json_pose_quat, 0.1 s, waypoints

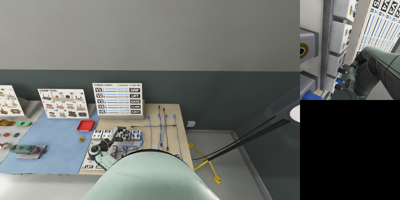R 449 175 99, 22 -88 -41, 97 24 0, 0, tips 20 46 129, 25 61 131, 8 53 85, -13 49 75. Base. Head 0 49. Camera 109 1 902, 66 0 -75, 0 -100 0
{"arm": {"position": [0.449, 0.175, 0.099], "rotation": [0.427, 0.517, 0.663, -0.333], "gripper": 0.000, "thumb": [0.020, 0.046, 0.129], "index": [0.025, 0.061, 0.131], "middle": [0.008, 0.053, 0.085], "ring": [-0.013, 0.049, 0.075]}, "base": [0.000, 0.000, 0.000], "head": [0.001, 0.851]}

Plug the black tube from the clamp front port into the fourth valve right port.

{"arm": {"position": [0.449, 0.175, 0.100], "rotation": [0.425, 0.520, 0.662, -0.333], "gripper": 0.001, "thumb": [0.022, 0.046, 0.128], "index": [0.025, 0.063, 0.129], "middle": [0.008, 0.053, 0.087], "ring": [-0.013, 0.049, 0.077]}}
